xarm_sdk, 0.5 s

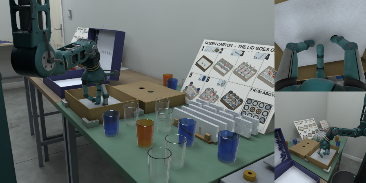R 346 133 22, -1 -3 -100, -82 -57 2, 42, tips 0 -29 153, 39 22 156, 12 -7 128. Base. Camera -239 -671 363, 69 67 -28, 70 -72 0
arm.set_servo_cartesian([346.2, 133.3, 22.0, 178.8, -0.9, -55.3])
arm.set_gripper_position(241)
arm.move_thumb(0.0, -28.7, 152.9)
arm.move_index(38.9, 22.5, 155.8)
arm.move_middle(12.1, -7.0, 128.3)
base.move(0.0, 0.0, 0.0)

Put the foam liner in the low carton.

arm.set_servo_cartesian([348.1, 132.8, 21.8, 178.8, -1.0, -55.5])
arm.set_gripper_position(218)
arm.move_thumb(0.0, -26.9, 152.6)
arm.move_index(36.8, 20.8, 155.8)
arm.move_middle(11.7, -7.1, 128.6)
